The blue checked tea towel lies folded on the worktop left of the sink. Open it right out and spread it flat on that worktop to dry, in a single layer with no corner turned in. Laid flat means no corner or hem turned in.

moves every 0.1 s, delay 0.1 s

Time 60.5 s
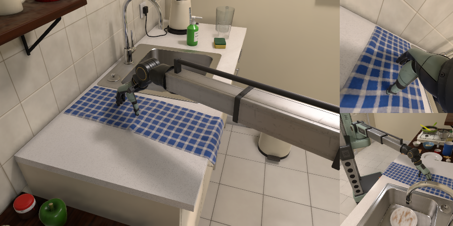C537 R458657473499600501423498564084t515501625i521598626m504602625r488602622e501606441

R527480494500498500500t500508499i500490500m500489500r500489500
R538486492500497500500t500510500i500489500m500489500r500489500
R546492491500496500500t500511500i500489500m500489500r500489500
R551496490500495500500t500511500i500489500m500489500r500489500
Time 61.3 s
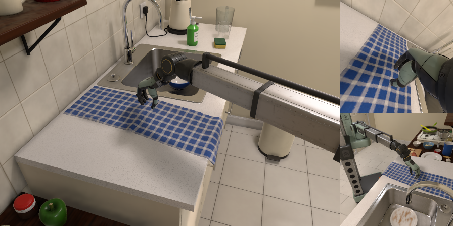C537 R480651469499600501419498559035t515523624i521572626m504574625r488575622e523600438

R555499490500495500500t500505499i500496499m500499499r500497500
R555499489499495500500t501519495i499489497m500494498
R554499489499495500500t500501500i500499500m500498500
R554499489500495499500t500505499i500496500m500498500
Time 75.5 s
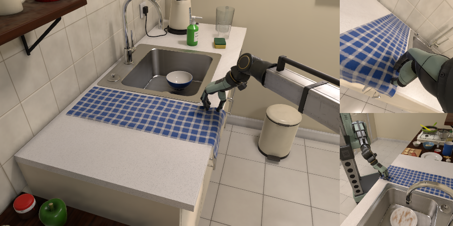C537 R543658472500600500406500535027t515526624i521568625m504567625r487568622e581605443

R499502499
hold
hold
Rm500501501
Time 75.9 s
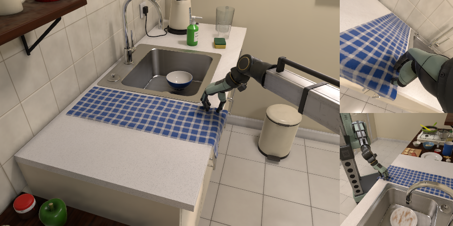C537 R543658472500600500406500535027t515526624i521568625m504567625r487568622e581606443

hold
Ri500499501
hold
hold
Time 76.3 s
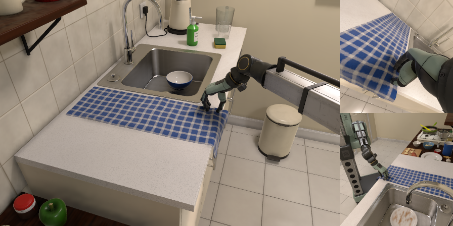C537 R543658472500600500406500535027t515526624i521568625m504567625r487568622e581606443

hold
Rt501500500
Ri499500499
hold
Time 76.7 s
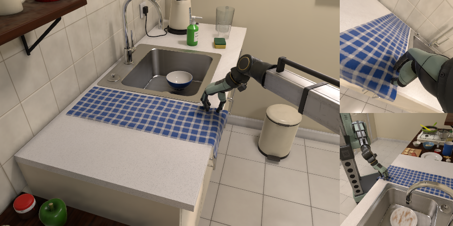C537 R542658472499600501406499535026t515526624i521567626m504567625r487568622e581606443

hold
Rm499502500
hold
Ri501500500
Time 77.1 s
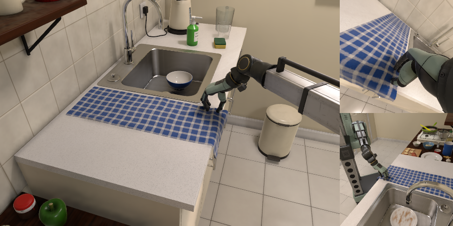C537 R543658472500600501406499535026t515526624i520567625m504567625r487568622e581606443

Rm500501501
Rt501501500r500498500
Rt500504500i500496500m501496500r500495500
Rm500495500r500494500
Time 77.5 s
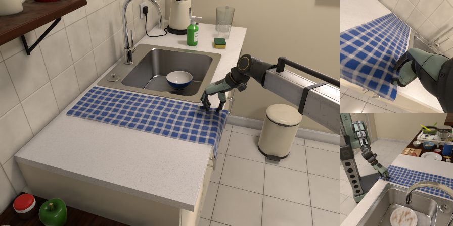C537 R543658472500600500406500535027t515526624i521567625m504568625r487568622e581606443

R498502500t500505500i500496500r500494500
Rt500505500i500496500m500496500r500494500
R497502500i500496500m500495500r500494500
R497502500500500501500t500505500i500495500r500494500
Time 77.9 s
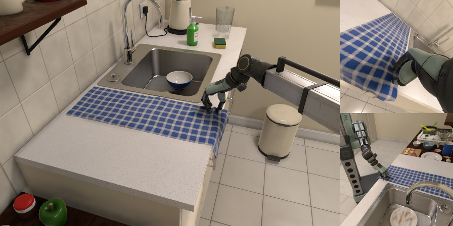C537 R542658472500600500406500535019t515529624i521563625m504563625r487560622e581606443

Rt501505500i500495500m500495500r500494500
Rt501506500i500494500m500495500r500494500
R498502500t501506500i500494500m500495500r500494500
R498502500t501506500i500493500m500495500r500494499
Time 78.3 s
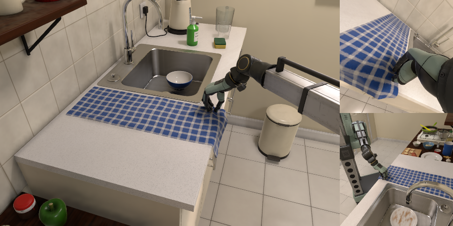C537 R542658472499600500406499535010t514533625i521559626m504557625r487553622e580606443

R497502500t501506500i500492499m500495500
Rt500507499i500491498m500494499
R497503500t500502499i500491498m500493499
Rt501510497i499494498m501497498
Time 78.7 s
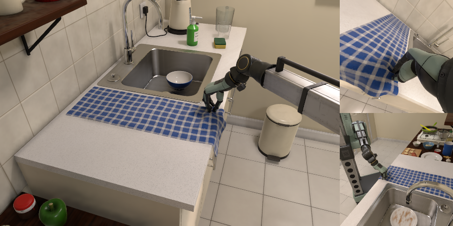C537 R542658472499600500406499535003t515536626i522554626m504553626r487547621e580606443

Rt502524492i498487495m501494497
R498503500500500501500t504537484i497481491m501491494
R497503500t505540480i498478489m501488494
hold
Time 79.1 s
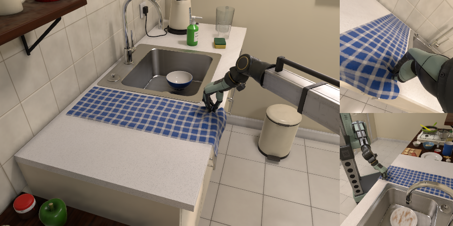C537 R541658472499600500406499535000t516538625i521552626m504552626r487547621e580606443

R497503500
R497503500
hold
hold
R497501499
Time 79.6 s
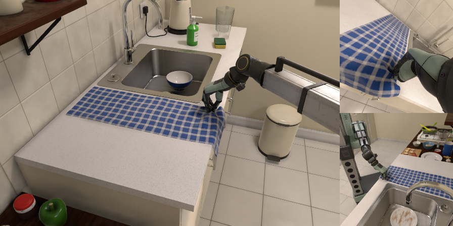C537 R541658472498600500407498535000t516538625i521552626m504552626r487547621e580606444

R496498498
R493492496
R491486494
R488480490501501500500
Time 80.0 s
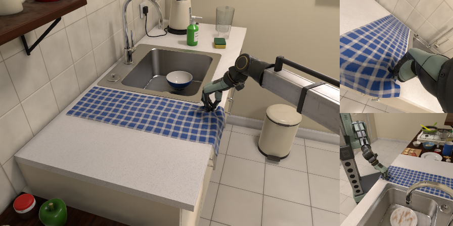C537 R540657472498600500406498535000t516538625i521552626m504552626r487547621e579605443

R485478486
R481480482500502500500
R478483480500503500500
R477487479500503500500
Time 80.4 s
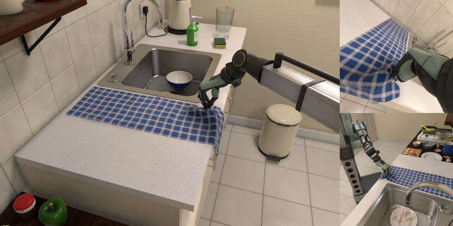C537 R535651468498600501407498537000t516538625i521552626m504552626r487547621e576600440

R479490480500503500500
R483493483500503500500
R488495487
R493497492
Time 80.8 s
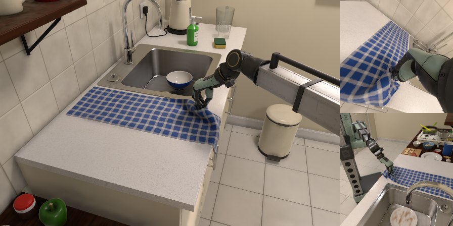C537 R529648463498600501408498540000t516538625i521552626m504552626r487547621e571597434

hold
hold
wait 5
R504501503
R510502507500499500500
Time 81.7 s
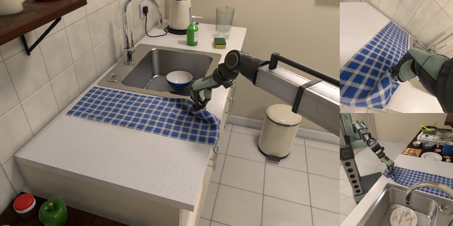C537 R528648461498600501409498540000t516538625i521552626m504552626r487547621e569597432

R519505513500498500500
R526507518500497500500
R530509521500496500500
R529510521
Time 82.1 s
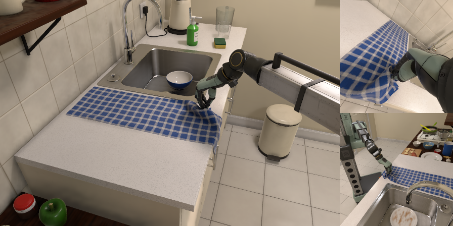C537 R534649465498600501408498539000t516538625i521552626m504552626r487547621e573598435

R522514518500497499500
R514517513
R507517509
R502515505
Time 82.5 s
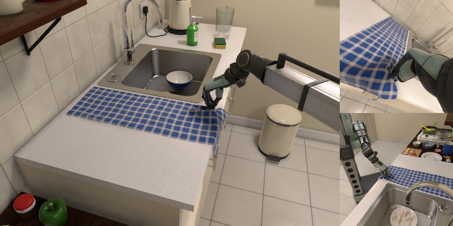C537 R541654471498600500407498536000t516538625i521552626m504552626r487547621e580602442

hold
R499505500
hold
hold
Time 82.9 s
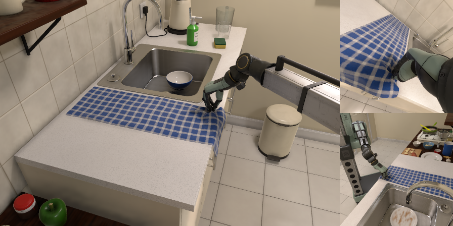C537 R541657472499600500407499536000t516538625i521552626m504552626r487547621e580605443

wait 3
Rt503529487i499485493m500493496r500504501
Rt500509495i500503499m500504498r500508500
Rt499492499i500512499m500512499r500519502
Rt499488500i500513500m500513500r500515501
Rt499485501i500512499m500512501r500511500
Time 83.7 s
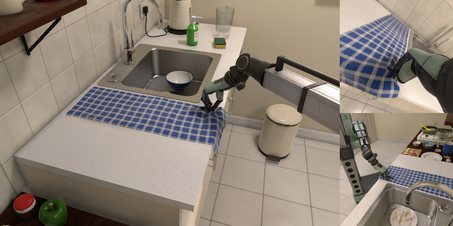C537 R541657472499600500407499536007t515538623i521559625m504559624r487560622e580605443

Rt500493501i500505500m500505501
Ri500501500m500501500
Ri500499500
Rt500501500i500499500m500499500
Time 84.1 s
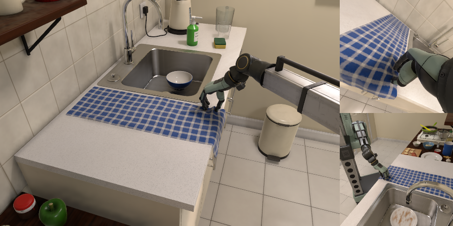C537 R541657472499600500407499536025t515527625i521567625m504567625r487567622e580605443

hold
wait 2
R501494499500500499500
R503490498
R506488498
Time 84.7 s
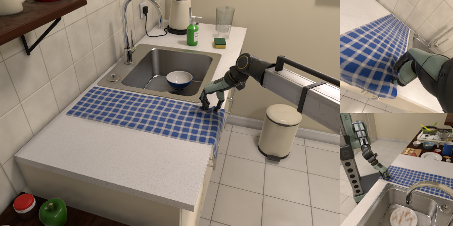C537 R541657472499600500407499536024t515528625i521566625m504566625r487567622e580605443

R508492497
R507500498
R504508498
R501513499
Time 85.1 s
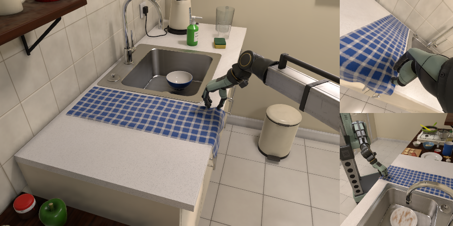C537 R543655472499600500407499536024t515528625i521566625m504566625r487567622e581603443

R500513499
R500509499
hold
hold
